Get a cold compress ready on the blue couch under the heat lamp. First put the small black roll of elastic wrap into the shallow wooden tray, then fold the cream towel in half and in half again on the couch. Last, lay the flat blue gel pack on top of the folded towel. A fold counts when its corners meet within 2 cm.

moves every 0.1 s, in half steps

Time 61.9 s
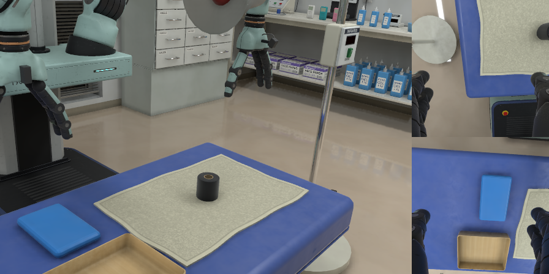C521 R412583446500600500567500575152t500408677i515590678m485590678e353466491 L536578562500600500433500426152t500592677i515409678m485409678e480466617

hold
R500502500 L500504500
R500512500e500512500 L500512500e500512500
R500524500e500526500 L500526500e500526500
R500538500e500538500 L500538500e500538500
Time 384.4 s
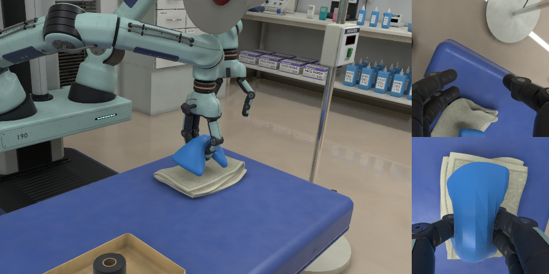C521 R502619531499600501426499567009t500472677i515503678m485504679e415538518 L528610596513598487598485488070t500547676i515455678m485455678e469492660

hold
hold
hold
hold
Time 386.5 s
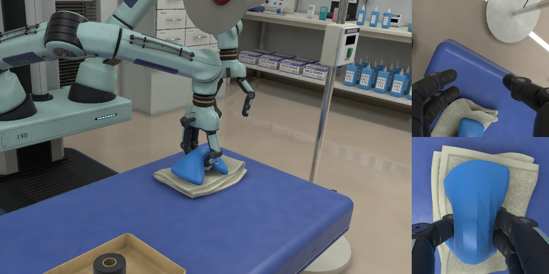C521 R502629531499600501426499567009t500472677i515503678m485504679e416542517 L528610596513598487598485488070t500547676i515455678m485455678e469492660

hold
hold
R500500500t500499500i500503501m500503500
Rt500484502i500527505m500526504
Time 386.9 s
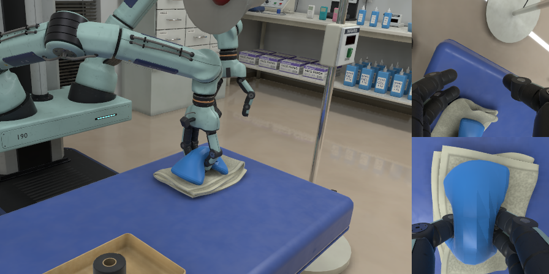C521 R502629531500600501426499567010t500471677i515504678m485505679e416543517 L528610596513598487598485488070t500547676i515455678m485455678e469492660

R500498500t500465501i500547504m500547503
Rt500462499i500560498m500559498
Rt500469496i500549493m500549493
Rt500481496i500536491m500535491
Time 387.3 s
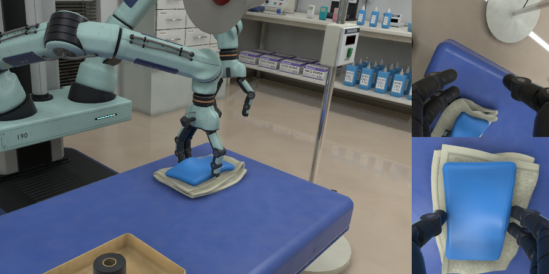C521 R502629531500600501426499567109t500431678i515563680m485563680e416542517 L528609596513598487598485488070t500547676i515455678m485455678e469492660

Rt500495499i500514496m500514496
Rt500502500i500499500m500499500
Ri500493502m500493502
Rm500494502
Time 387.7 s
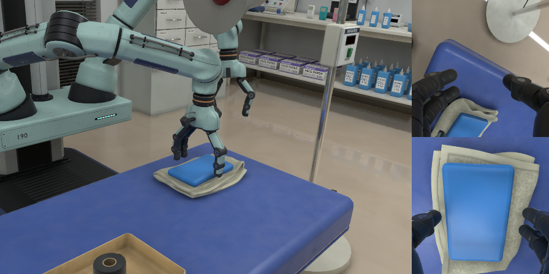C521 R502629531500600501426499567124t500427676i515574677m485574677e416542517 L528610596513598487598485488070t500547676i515455678m485455678e469492660

hold
Ri500498501
hold
Rt500501500
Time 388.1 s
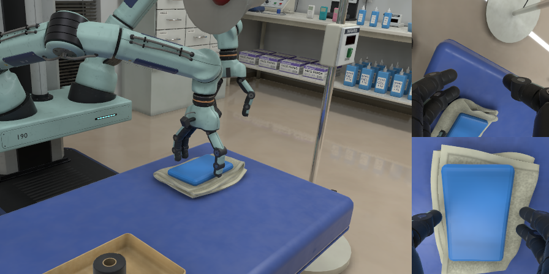C521 R502629531500600501426499567121t500427676i515571678m485571678e416542517 L528610596513598487598485488070t500547676i515455678m485455678e469492660

hold
hold
hold
hold
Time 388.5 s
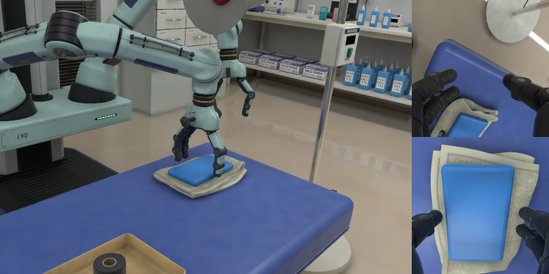C521 R502629531500600501426499567120t500428676i515570678m485571678e416542517 L528609596513598487598485488070t500547676i515455678m485455678e469492660

hold
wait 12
R496474499
R488448497e485474492
R468436488500506500500
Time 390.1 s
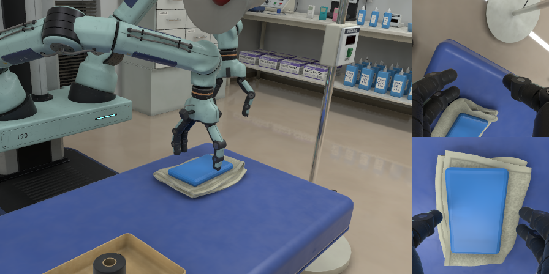C521 R501622530500600501426499567120t500428676i515570678m485571678e415540516 L528609596513598487598485488070t500547676i515455678m485455678e469492660

R447448474500514502500
R431458462501522502500
R421470455502528500500
R415480445502538500500
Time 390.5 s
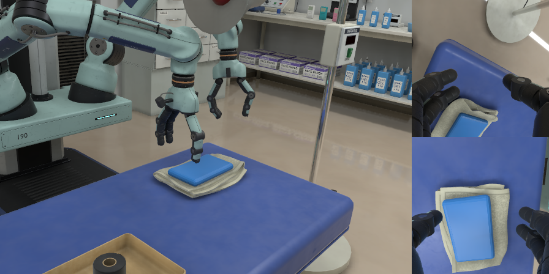C521 R486614522500600501439499579120t500428676i515570678m485571678e402529507 L528610596513598487598485488070t500547676i515455678m485455678e469492660

R412486441500546502500e417464444
R411490436501552502500
R411492434501554502500
R411490434501554502500
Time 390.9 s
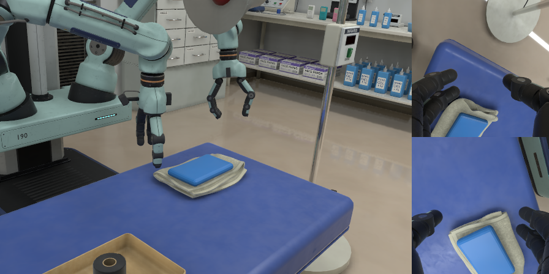C521 R467612509500600501472499596120t500428676i515570678m485571678e384521496 L528609596513598487598485488070t500547676i515455678m485455678e469492660

R416492440500550502500
R446496462500532502500
hold
R500500500
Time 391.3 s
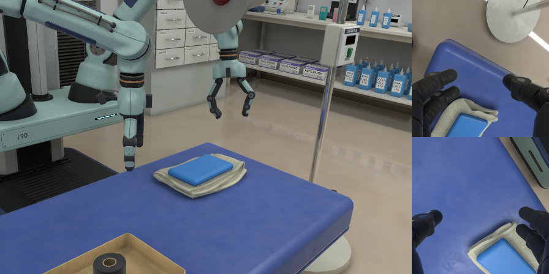C521 R458611503500600501491499600120t500428676i515570678m485571678e373516493 L528610596513598487598485488070t500547676i515455678m485455678e469492660

hold
R500500500500500500500
hold
hold
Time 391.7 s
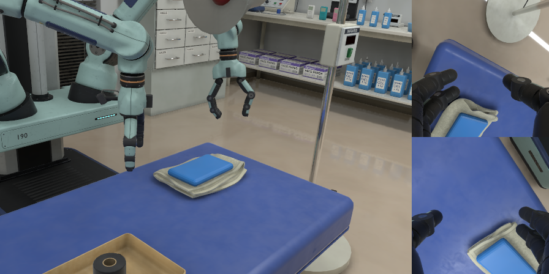C521 R458611503500600501491499600120t500428676i515570678m485571678e374516493 L528609596513598487598485488070t500547676i515455678m485455678e469492660

hold
hold
hold
hold
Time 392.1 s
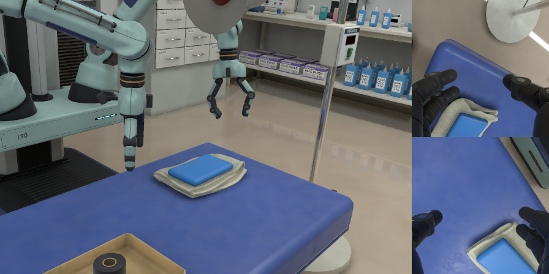C521 R458611503500600501491499600120t500428676i515570678m485571678e374516493 L528609596513598487598485488070t500547676i515455678m485455678e469492660

done
